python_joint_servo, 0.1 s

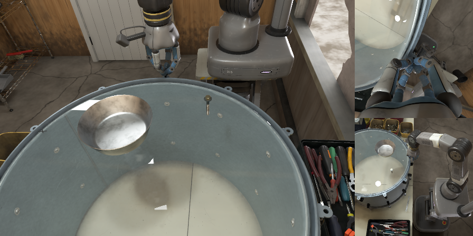R joints 36 12 105 0 62 158, 301 -201 378, 0 0 -100, -97 24 0, 3, tips 0 -9 124, 9 0 124, 0 8 122, -9 0 123. Torso joints 330. Camera 822 -83 751, -68 -13 -72, -11 99 -8
arm.servo_j([0.627, 0.214, 1.839, 0.004, 1.086, 2.756])
arm.gripper.move(0.003)
arm.move_thumb(0.000, -0.009, 0.124)
arm.move_index(0.009, 0.000, 0.124)
arm.move_middle(0.000, 0.008, 0.122)
arm.move_ring(-0.009, 0.000, 0.123)
torso.move(0.330)

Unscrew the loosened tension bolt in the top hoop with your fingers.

arm.servo_j([0.626, 0.222, 1.848, 0.004, 1.070, 2.294])
arm.move_thumb(0.000, -0.008, 0.123)
arm.move_index(0.008, 0.000, 0.123)
arm.move_middle(0.000, 0.009, 0.124)
arm.move_ring(-0.008, 0.000, 0.123)
